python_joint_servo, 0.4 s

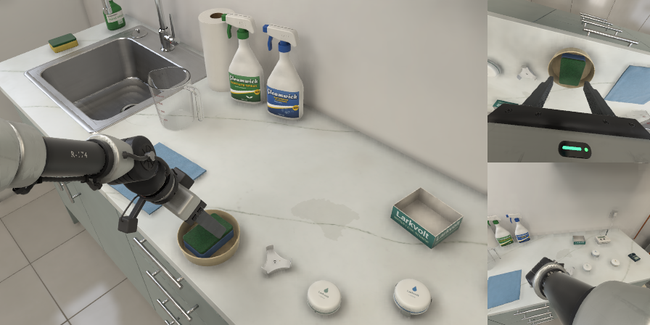R joints -37 17 -10 115 -17 25 38, 510 207 82, 43 3 -90, -7 100 0, 78. Torso joints 180. Camera 203 -322 769, 47 58 -67, 74 -67 -7
arm.servo_j([-0.650, 0.297, -0.182, 2.013, -0.298, 0.442, 0.660])
arm.gripper.move(0.078)
torso.move(0.180)

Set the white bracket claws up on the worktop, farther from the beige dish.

arm.servo_j([-0.268, 0.353, 0.024, 1.910, -0.058, 0.549, 0.055])
